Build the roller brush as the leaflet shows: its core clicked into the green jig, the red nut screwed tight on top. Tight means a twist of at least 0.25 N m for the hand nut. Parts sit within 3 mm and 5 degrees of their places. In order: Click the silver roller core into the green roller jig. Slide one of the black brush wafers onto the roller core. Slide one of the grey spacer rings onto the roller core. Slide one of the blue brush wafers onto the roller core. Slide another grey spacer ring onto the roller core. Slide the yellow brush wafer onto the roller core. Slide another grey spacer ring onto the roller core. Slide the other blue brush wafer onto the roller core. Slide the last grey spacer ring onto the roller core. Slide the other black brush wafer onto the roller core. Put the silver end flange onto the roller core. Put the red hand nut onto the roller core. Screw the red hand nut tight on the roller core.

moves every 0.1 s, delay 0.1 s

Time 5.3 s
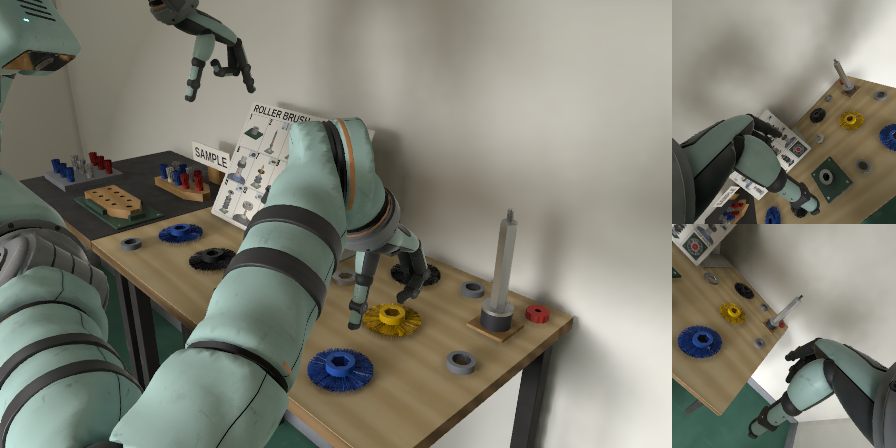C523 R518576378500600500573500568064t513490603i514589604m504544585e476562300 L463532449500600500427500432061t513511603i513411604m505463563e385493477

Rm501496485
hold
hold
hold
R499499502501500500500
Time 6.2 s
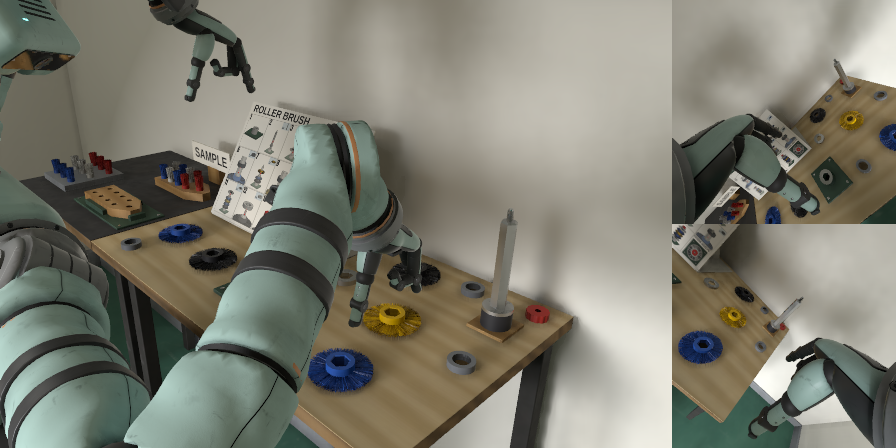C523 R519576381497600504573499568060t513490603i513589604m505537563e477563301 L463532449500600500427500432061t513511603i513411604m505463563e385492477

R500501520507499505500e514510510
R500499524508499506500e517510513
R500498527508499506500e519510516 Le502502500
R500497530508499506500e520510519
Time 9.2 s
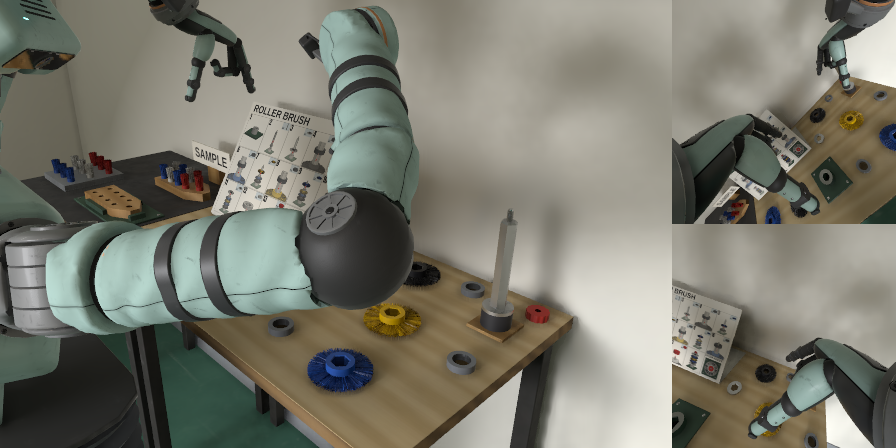C523 R514549443469587539578500562060t513489603i513589604m505537563e506543344 L463532449499600500427500432061t513511603i513411604m505463563e385492477

R497497500
R496496500
hold
hold
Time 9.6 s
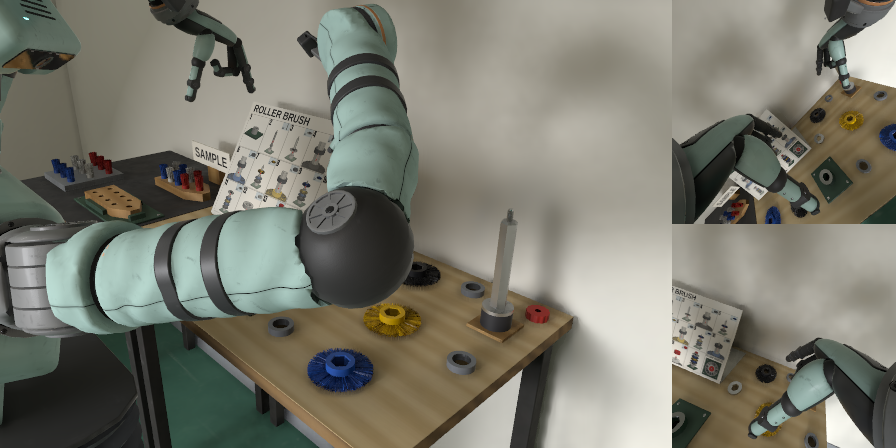C523 R513549443469587539578500562060t513489603i513589604m505537563e506542344 L463532449500600500427500432061t513511603i513411604m505463563e385492477

R504501500501501500500 L497503504499501500500
R511503499 L495509509498503499500e501510521
R521506498501501500500 L494516516496505498500t500495501i500504501m500500499e502520538
R529510498502501501500 L492523524494507498500t500498501i500502501m500501500e498526547
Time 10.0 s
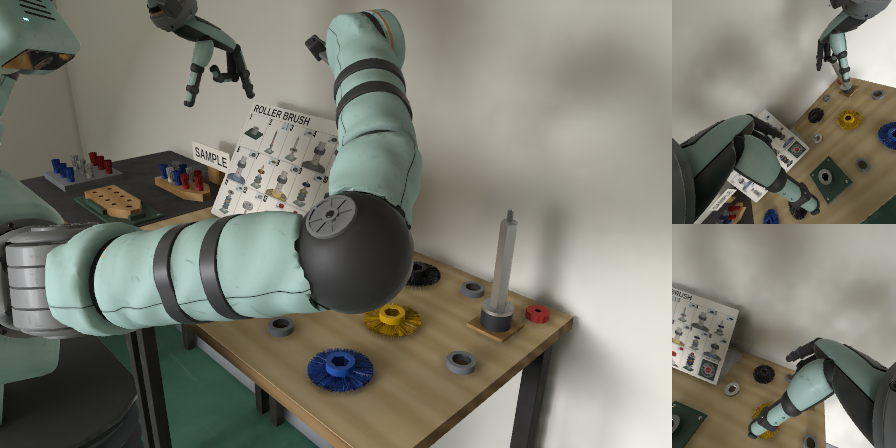C523 R517550443469586540579500561060t513489603i513589604m505537563e506543343 L462535452501600498425499434061t513510603i513411604m505463563e384494481

R537513498502501502500 L490529530492509498500m500501500
R542514497502502502500 L489533533491510498500t500499500i500501500m500500501
R543515496503502501500 L488535534491511497500m500499500
R544515495503502501500 L488535534491511497500t500497501i500503501
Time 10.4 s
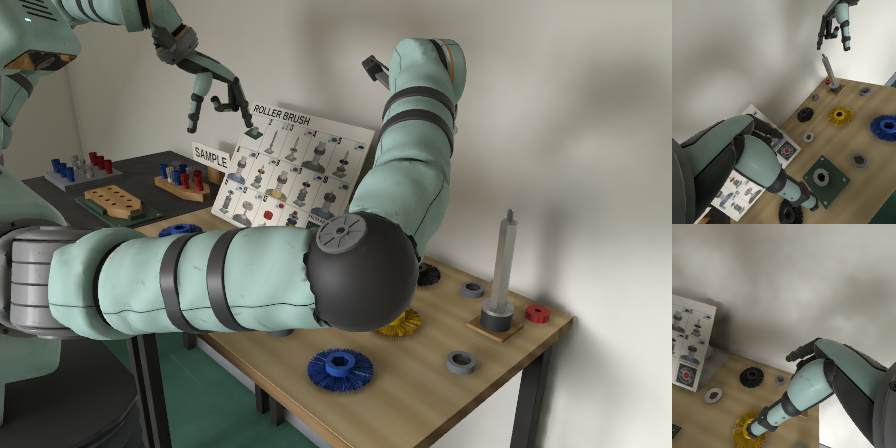C523 R535556442467584544580501560060t513489603i513589604m505537563e508547343 L459549465503599486416495446056t513507604i513414605m505464563e380507503

R544516496502502501500 L488535533491511498500t500499500i500501500
R544517496502502501500t500502501i500498501 L488535534491510498500t500498500i500502500
R543518496503502501500t500504501i500496501 L489536535491510497500t500494501i500506501m500500499
R541520497503502501500t500511503i500489503m500500498 L489536534491511497500t500498500i500502500m500501500
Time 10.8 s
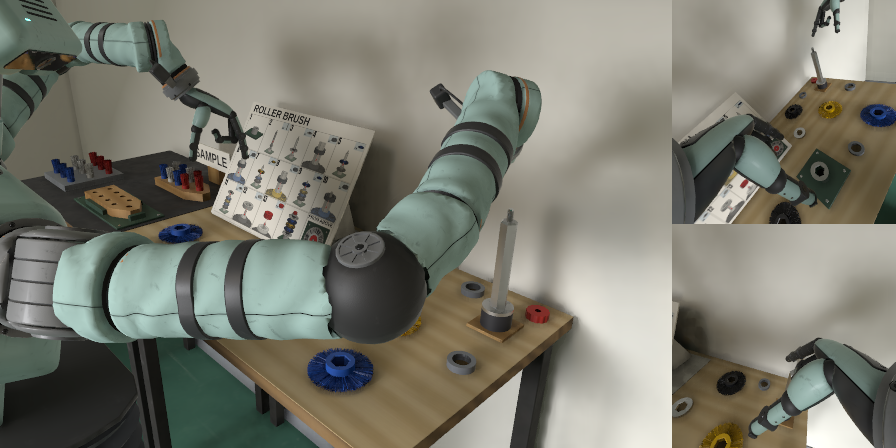C523 R555564441465581548581500558059t513490604i513588604m505537563e510553348 L454566480504596472408492461052t513505604i513417605m505463562e368525520

R538524497503503501500t500504501i500498501m500500499 L488536534491511498500t500497501i500504501
R535527497503503501500t500505500i500497499m500500501 L489535534491511498500t500500499i499500500
R531526497t500507499i500494499m500500501 L489535533491511497500t500498500i500502500
R525523498502502500500t500509499i500492499 L489536534492510497500t500492501i500508501m500500498
